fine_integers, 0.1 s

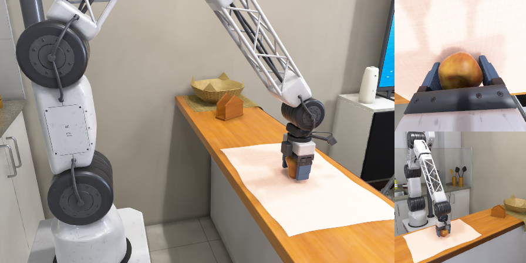R 636 3 23, 0 0 -100, 0 -100 0, 72. Camera 125 -786 504, 23 90 -37, 97 -25 0
63609,250,2294,31415,0,-2,7178

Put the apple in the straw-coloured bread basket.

63609,301,2794,31415,0,0,6690
